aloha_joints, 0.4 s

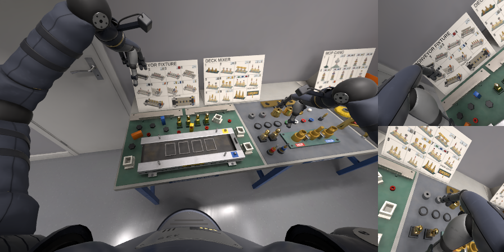R joints 26 73 -12 112 62 -75 35, 515 -415 214, 2 7 -100, 99 -15 1, 96, tips 15 -12 123, 24 105 124, 6 106 125, -10 40 66, -21 39 60. L joints 89 41 -59 101 63 -98 51, 581 186 364, 0 0 -100, -100 0 0, 96, tips 15 12 123, 24 -105 124, 6 -106 125, -10 -40 66, -21 -39 60. Torso joints 698. Base. Head 0 50. Camera 127 -1 602, 64 0 -77, 0 -100 0
[1.561, 0.712, -1.038, 1.760, 1.107, -1.717, 0.882, 1.00, 0.015, 0.012, 0.123, 0.024, -0.105, 0.124, 0.006, -0.106, 0.125, -0.010, -0.040, 0.066, -0.021, -0.039, 0.060, 0.446, 1.269, -0.218, 1.950, 1.088, -1.312, 0.618, 1.00, 0.015, -0.012, 0.123, 0.024, 0.105, 0.124, 0.006, 0.106, 0.125, -0.010, 0.040, 0.066, -0.021, 0.039, 0.060, 0.698, 0.000, 0.000, 0.000, 0.000, 0.874]

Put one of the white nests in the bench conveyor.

[1.562, 0.711, -1.037, 1.759, 1.108, -1.718, 0.882, 1.00, 0.015, 0.012, 0.123, 0.024, -0.105, 0.124, 0.006, -0.106, 0.125, -0.010, -0.040, 0.066, -0.021, -0.039, 0.060, 0.608, 1.009, -0.390, 1.918, 0.906, -1.411, 0.552, 1.00, 0.015, -0.012, 0.123, 0.024, 0.106, 0.124, 0.005, 0.106, 0.125, -0.010, 0.040, 0.066, -0.021, 0.039, 0.060, 0.698, 0.000, 0.000, 0.000, -0.001, 0.874]
